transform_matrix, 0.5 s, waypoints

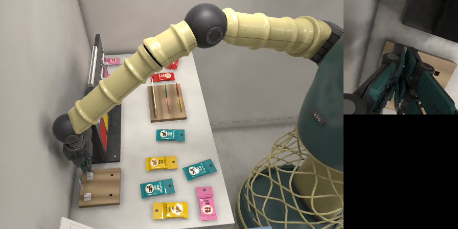R 977 -146 85, -1 -9 -100, -99 15 0, 3. Base. Camera 836 439 951, -19 -63 -75, -96 28 0
matrix: -0.153 -0.988 -0.012 0.977 -0.984 0.153 -0.090 -0.146 0.090 -0.002 -0.996 0.085; gripper: 0.003
base: 0.000 0.000 0.000

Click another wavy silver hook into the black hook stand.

matrix: -0.087 -0.996 0.019 0.973 -0.992 0.085 -0.096 -0.144 0.094 -0.027 -0.995 0.116; gripper: 0.000
